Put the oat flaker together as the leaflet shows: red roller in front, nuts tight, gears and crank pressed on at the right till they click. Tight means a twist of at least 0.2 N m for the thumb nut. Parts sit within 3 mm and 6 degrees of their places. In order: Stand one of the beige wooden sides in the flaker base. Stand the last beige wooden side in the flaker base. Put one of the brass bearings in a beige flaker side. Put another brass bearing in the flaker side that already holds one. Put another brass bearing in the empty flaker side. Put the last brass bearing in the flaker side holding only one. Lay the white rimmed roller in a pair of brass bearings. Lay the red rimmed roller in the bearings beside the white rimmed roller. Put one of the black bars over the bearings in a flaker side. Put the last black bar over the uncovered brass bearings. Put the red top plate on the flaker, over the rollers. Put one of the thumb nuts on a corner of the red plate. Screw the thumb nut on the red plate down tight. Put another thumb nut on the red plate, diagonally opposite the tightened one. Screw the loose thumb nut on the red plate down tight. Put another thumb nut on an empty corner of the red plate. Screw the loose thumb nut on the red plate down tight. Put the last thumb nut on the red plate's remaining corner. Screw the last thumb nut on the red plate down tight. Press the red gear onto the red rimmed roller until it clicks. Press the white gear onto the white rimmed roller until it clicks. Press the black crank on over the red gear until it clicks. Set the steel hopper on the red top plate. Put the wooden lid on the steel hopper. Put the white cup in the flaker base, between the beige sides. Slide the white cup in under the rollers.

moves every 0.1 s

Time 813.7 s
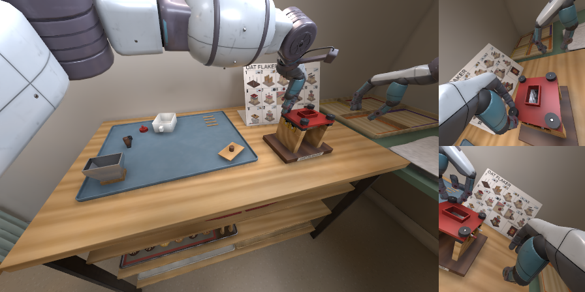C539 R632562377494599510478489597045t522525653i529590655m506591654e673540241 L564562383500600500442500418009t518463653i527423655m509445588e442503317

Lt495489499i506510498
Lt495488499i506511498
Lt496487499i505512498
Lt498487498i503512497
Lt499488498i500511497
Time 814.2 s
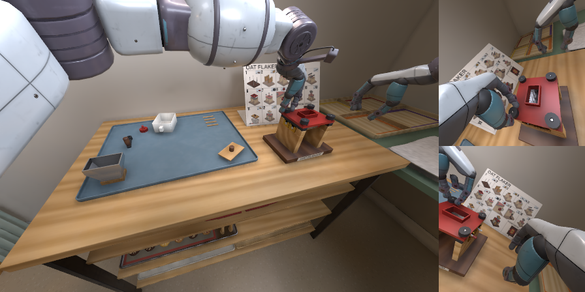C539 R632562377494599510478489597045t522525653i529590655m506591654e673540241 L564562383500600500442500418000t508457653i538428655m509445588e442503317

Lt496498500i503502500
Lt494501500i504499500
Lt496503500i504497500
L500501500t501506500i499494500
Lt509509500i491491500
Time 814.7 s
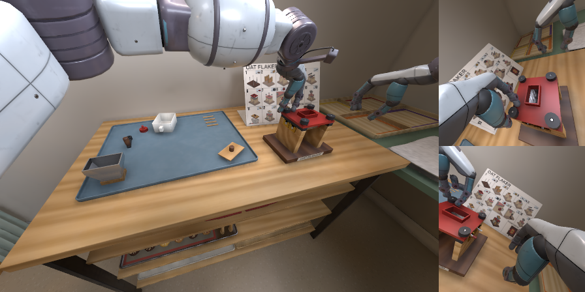C539 R632562377494599510478489597045t522525653i529590655m506591654e673540241 L564562383500600500442500418005t504460653i540425655m509445588e442503317

Lt516510500i485491500
Lt516508500i486493500
Lt510501499i491500499
Lt505494499i497507499
Lt502489498i500511498
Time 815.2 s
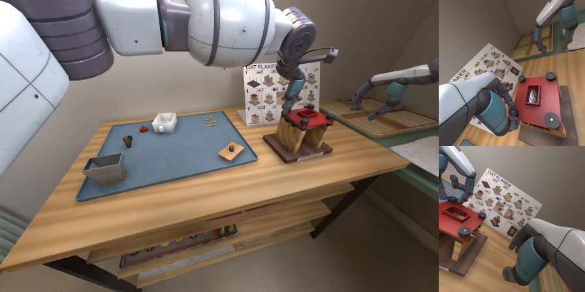C539 R632562377494599510478489597045t522525653i529590655m506591654e673540241 L564563383500600500442500418011t521465653i524421655m509445588e442503317

Lt499490499i501510499
Li501509498
hold
Lt498493498i503507498
Lt497492498
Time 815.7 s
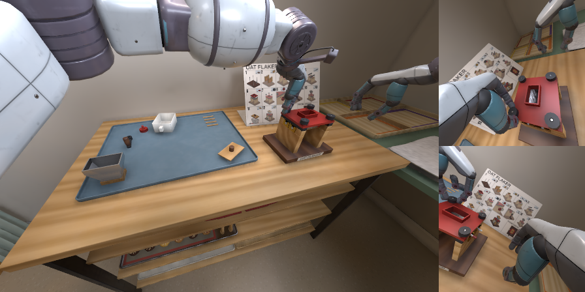C539 R632562377494599510478489597045t522525653i529590655m506591654e673540241 L564563383500600500442500418007t519462653i526424655m509445588e442503317

Lt496492498i504508498
Li503508498
Lt497491499i503508498
Li502508498
Lt497501500i502499500
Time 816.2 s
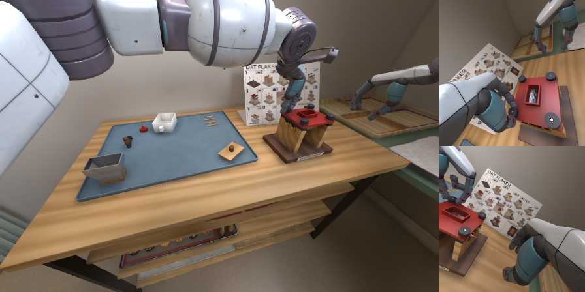C539 R632562377494599510478489597045t522525653i529590655m506591654e673540241 L564562383500600500442500418005t513460653i531425655m509445588e442503317

Lt497504500i503496500
Lt497506500i503495500
Lt499505500i501495500
Lt503504500i496496500
Lt508503500i493497500
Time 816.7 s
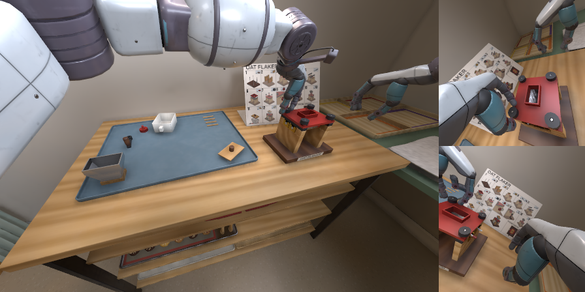C539 R632562377494599510478489597045t522525653i529590655m506591654e673540241 L564563383500600500442500418015t513467653i531419655m509445588e442503317

Lt509503500i491498500
Lt507500500i494501500
Lt504495499i497505499
Lt502490499i500510499
Lt502488498i501511498
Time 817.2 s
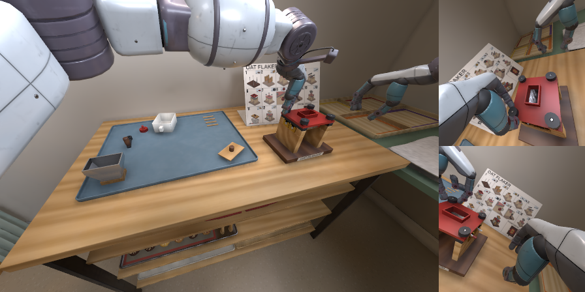C539 R632562377494599510478489597045t522525653i529590655m506591654e673540241 L564563383500600500442500418010t521464653i524422655m509445588e442503317

Lt499491499
hold
hold
Lt499493498i502507498
Lt499493498
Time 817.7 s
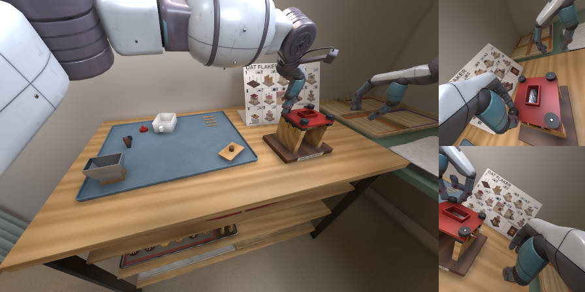C539 R632562377494599510478489597045t522525653i529590655m506591654e673540241 L564563383500600500442500418008t520462653i525423655m509445588e442503317

hold
Lt499493498i502507498
hold
hold
Lt501496499i500504499
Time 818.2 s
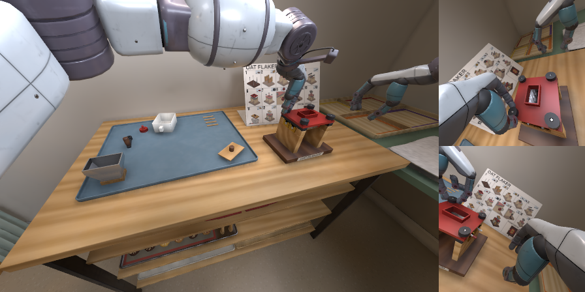C539 R632562377494599510478489597045t522525653i529590655m506591654e673540241 L564563383500600500442500418007t518462653i527424655m509445588e443503317

Lt500502500i501498500
Lt499507501i501494501
hold
Lt501505500i499496500
Lt502502500i497498500
Lt503501500
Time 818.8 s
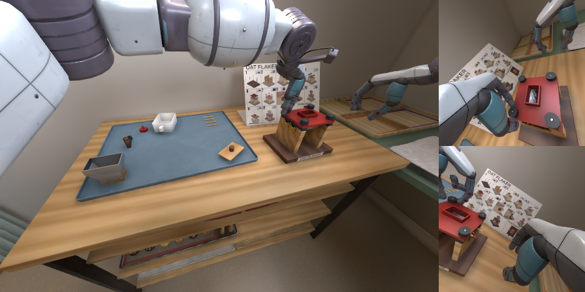C539 R632562377494599510478489597045t522525653i529590655m506591654e673540241 L564563383500600500442500418017t519469653i526418655m509445588e442503317

Lt499500500i501500500
Lt500499500i500499500m500500502
Lt502499500i498499500m500501505
hold
Lt502496500i498503500
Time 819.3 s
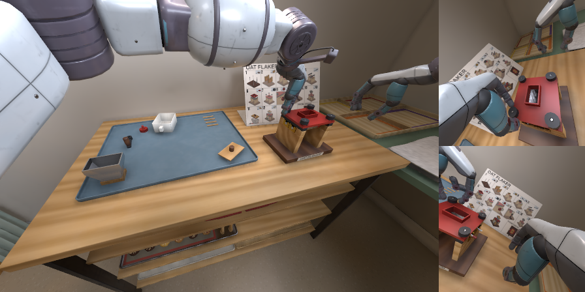C539 R632562377494599510478489597045t522525653i529590655m506591654e673540241 L564562383500600500442500418017t521468653i524417655m509446593e442503317

L500500501t501494500i500506500
Lt500495500i500506500
Lt500495500i501506500
Lt500501500i501506500
Li501507500
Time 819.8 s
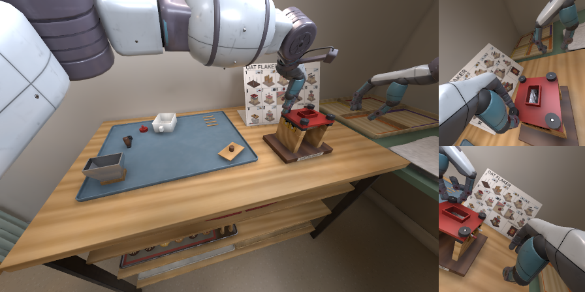C539 R632562377494599510478489597045t522525653i529590655m506591654e673540241 L564562384500600500442500418008t522463653i524425656m509446593e443503317

Lt500496499i500505499
Lt501483496i502514495m500500497
Lt502472491i504524489m500501496
Lt503471490i505528488
Lm500500496
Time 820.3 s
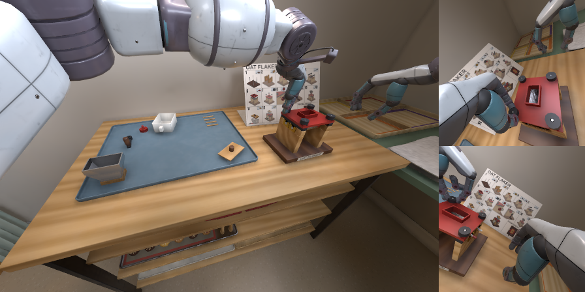C539 R632562377494599510478489597045t522525653i529590655m506591654e673540241 L564563384500600500442500418002t521460653i526428655m509447589e443503317

Lm500500496
Lt505472490m500500496
Lm500500496
hold
Lt507472490m500500496
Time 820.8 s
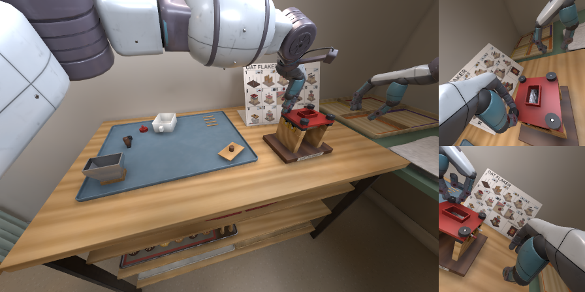C539 R632562377494599510478489597045t522525653i529590655m506591654e673540241 L564563384500600500442500418002t518459653i528429655m509446583e443503317

hold
Lt508472490m500499497
hold
L500500500500501500500
L500500500500503500500t508472490m500499499
L500500500500505500500
